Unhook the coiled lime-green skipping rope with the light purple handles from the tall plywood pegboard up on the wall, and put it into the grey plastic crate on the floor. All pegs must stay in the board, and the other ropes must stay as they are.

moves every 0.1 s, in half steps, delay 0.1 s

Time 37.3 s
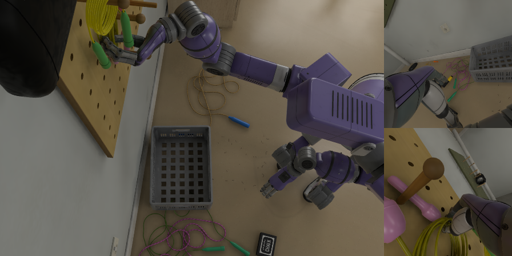C569 R461700386405470507487518403000t515539625i522552626m505552626r487548622e535774419 L599905345500600500579500561096t515512623i521394624m504394625r487393622e690856333

R516504508515500498500t504536482m500490494
R514502508518500497500i497480490
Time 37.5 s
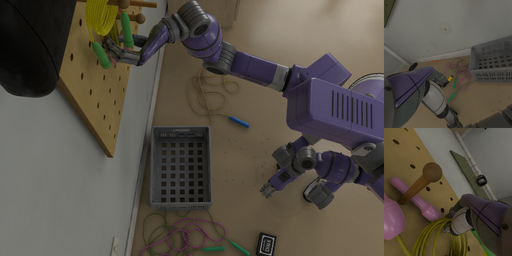C569 R463700387405470506486523404000t515539625i522551626m505552626r487548622e535773420 L599905345500600500579500561096t515512623i521394624m504394625r487393622e690856333

R514500511518500497500t504537481m500489494
R515500514518500497500t505538480i497479489
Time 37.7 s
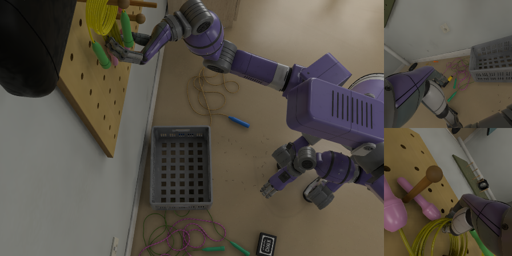C569 R464701387405470505486528405000t515539625i522551626m504552625r487548622e535773420 L599905345500600500579500561096t515512623i521394624m504394625r487393622e690856333

R514502516518500497500
R515502514518500497500t505538479i497478489
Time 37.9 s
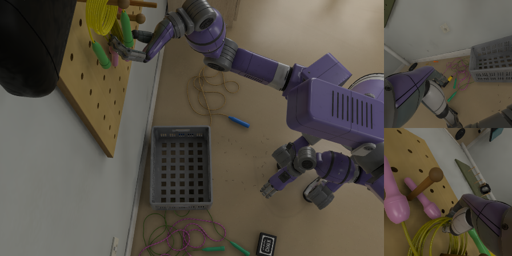C569 R466700389404471503487535407000t515540625i522552626m502549625r487548622e536771421 L599905345500600500579500561096t515512623i521394624m504394625r487393622e690856333

R521500515518500497500t505539479
R529500514517498499500
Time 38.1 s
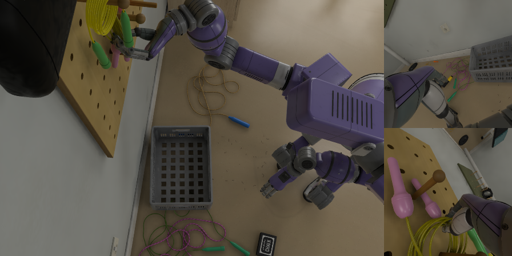C569 R468701391404472500487543410000t515540625i522552626m502549624r487548622e537769423 L599905345500600500579500561096t515512623i521394624m504394625r487393622e690856333

R545498507513498501500i497477489
R559494504508498503500t505539479m503491495
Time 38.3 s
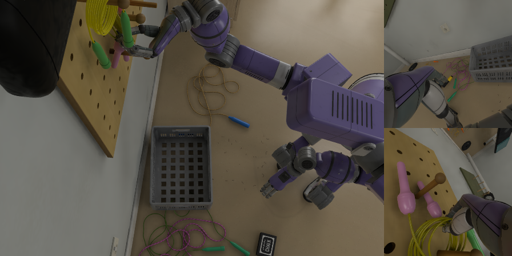C569 R470701392404472499488547412000t515540625i521552626m502549625r487548622e537769424 L599905345500600500579500561096t515512623i521394624m504394625r487393622e690856333

R567486502503496507500
R566476501500496507500
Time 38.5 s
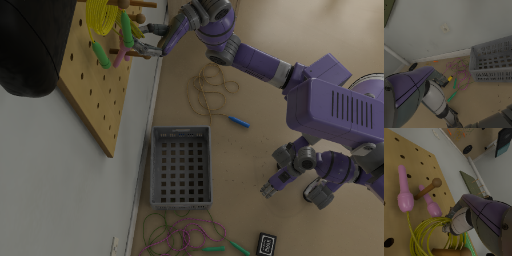C569 R478700392404471497488550414000t516540625i522552626m504550625r487548622e538769427 L599905345500600500579500561096t515512623i521394624m504394625r487393622e690856333

R557466495496494510500
R554460489495494511500
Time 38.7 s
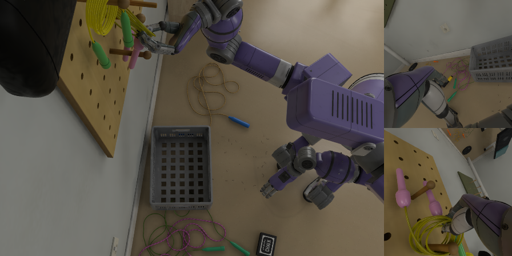C569 R483698392405469496488549414000t516540625i522552626m505551626r487548622e539768427 L599905345500600500579500561096t515512623i521394624m504394625r487393622e690856333

R557462484495494511500
R560466479494494513500
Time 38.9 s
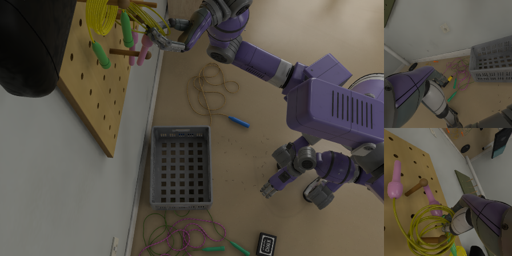C569 R491692391407464494488547412000t516540625i522551626m505551626r487547622e538766426 L599905345500600500579500561096t515512623i521394624m504394625r487393622e690856333

R561472477493494512500
R557476477494496510500
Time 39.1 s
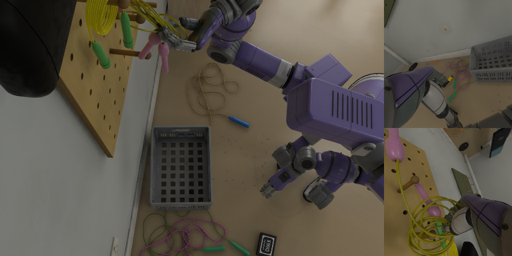C569 R498689388409459493487544411000t516540625i522551626m505551626r487547622e538765425 L599905345500600500579500561096t515512623i521394624m504394625r487393622e690856334

R545482481496496507500
R530490486497498505500
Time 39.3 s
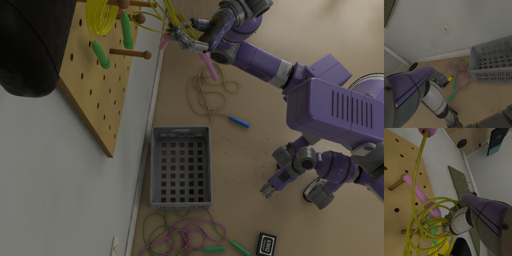C569 R504686386411456492487542410000t516540625i522551626m505551626r487547622e538764424 L599905345500600500579500561096t515512623i521394624m504394625r487393622e690856334

R516496493
R504498498
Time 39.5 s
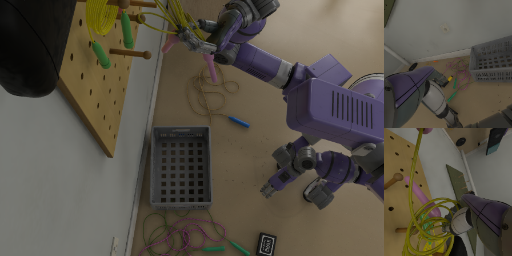C569 R506686385411455492487540409000t516540625i522551626m505551626r487547622e538763423 L599905345500600500579500561096t515512623i521394624m504394625r487393622e690856334

hold
hold
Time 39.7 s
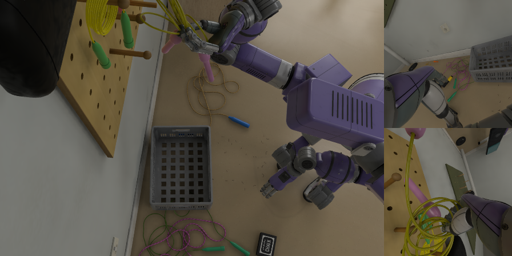C569 R507685385411454493487540409000t516540625i522551626m505551626r487547622e538763423 L599905345500600500579500561096t515512623i521394624m504394625r487393622e690856334

hold
hold
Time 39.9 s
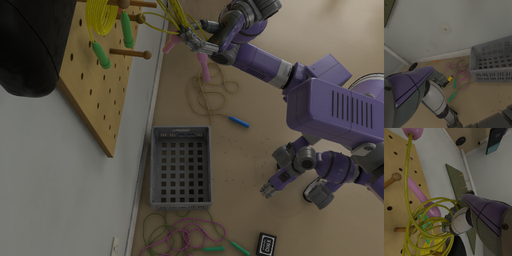C569 R507685385411454492487540409000t516540625i522551626m505551626r487547622e538763423 L599905345500600500579500561096t515512623i521394624m504394625r487393622e690856334

hold
hold
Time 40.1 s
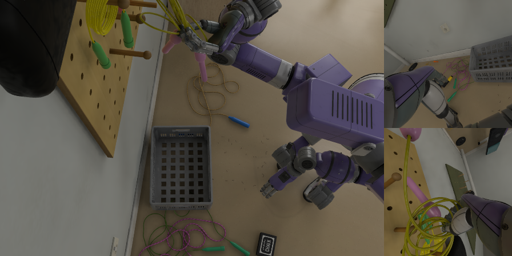C569 R507685385411454492487540409000t516540625i522551626m505551626r487547622e538763423 L599905345500600500579500561096t515512623i521394624m504394625r487393622e690856333

hold
hold
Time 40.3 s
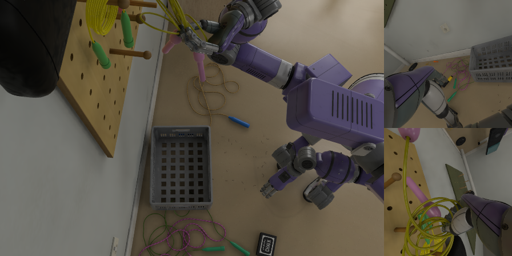C569 R507685385411454492487540409000t516540625i522551626m505551626r487547622e538763423 L599905345500600500579500561096t515512623i521394624m504394625r487393622e690856333

hold
hold
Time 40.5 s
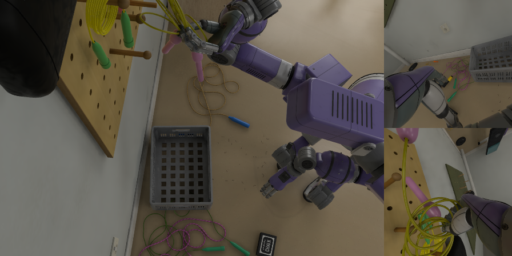C569 R507685385411454492487540409000t516540625i522551626m505551626r487547622e538763423 L599905345500600500579500561096t515512623i521394624m504394625r487393622e690856333

hold
hold
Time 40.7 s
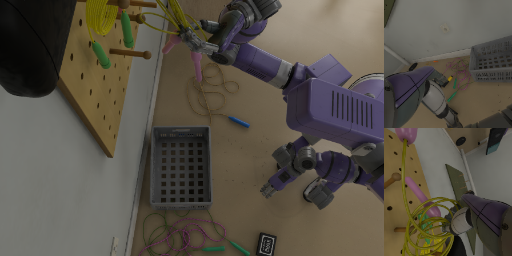C569 R507685385411454492487540409000t516540625i522551626m505551626r487547622e538763423 L599905345500600500579500561096t515512623i521394624m504394625r487393622e690856333

hold
hold
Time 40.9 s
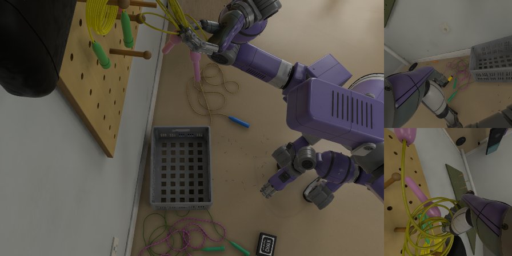C569 R507685385411454492487540409000t516540625i522551626m505551626r487547622e538763423 L599905345500600500579500561096t515512623i521394624m504394625r487393622e690856333

hold
hold
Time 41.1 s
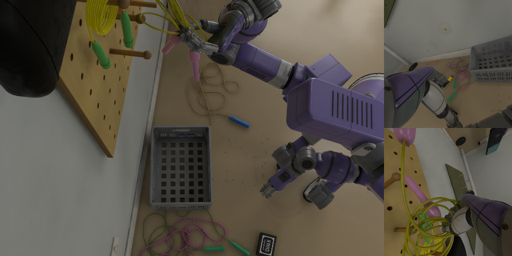C569 R507685385411454492487540409000t516540625i522551626m505551626r487547622e538763423 L599905345500600500579500561096t515512623i521394624m504394625r487393622e690856333

hold
hold
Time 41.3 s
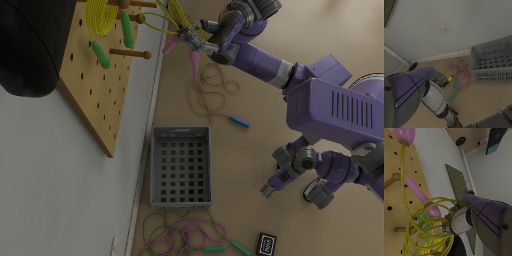C569 R507685385411454492487540409000t516540625i522551626m505551626r487547622e538763423 L599905345500600500579500561096t515512623i521394624m504394625r487393622e690856333

hold
hold
